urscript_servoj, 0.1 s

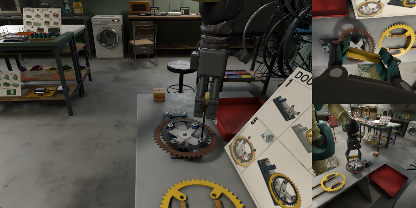R joints 169 11 -36 111 -3 -55 -142, 527 -582 1061, -1 0 -100, -96 -28 1, 79. Torso joints 505. Base. Camera 75 -714 1312, 74 47 -48, 53 -85 0
servoj([2.9472, 0.1887, -0.6289, 1.9295, -0.0486, -0.9518, -2.4786])
rq_move(76)
set_torso([0.505])
set_base([0.000, 0.000, 0.0000])

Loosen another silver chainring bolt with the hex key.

servoj([2.9545, 0.1816, -0.6318, 1.9247, -0.0429, -0.9554, -2.4643])
rq_move(98)
set_base([0.000, 0.000, -0.0001])
